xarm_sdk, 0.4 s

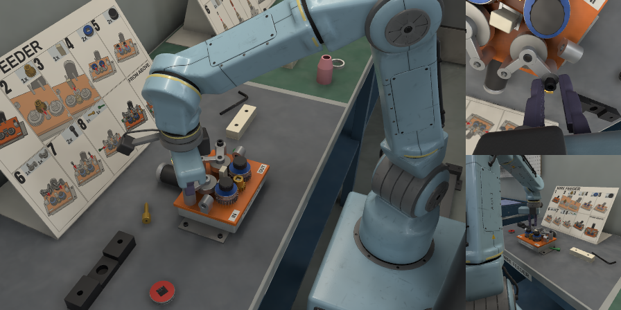R 412 235 87, 0 0 -100, -64 77 0, 18. Camera 63 773 698, 33 -68 -66, -91 -41 -3
arm.set_servo_cartesian([411.5, 235.5, 87.3, 179.9, -0.2, -140.5])
arm.set_gripper_position(211)

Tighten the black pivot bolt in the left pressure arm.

arm.set_servo_cartesian([414.7, 240.7, 87.3, 180.0, -0.2, -94.3])
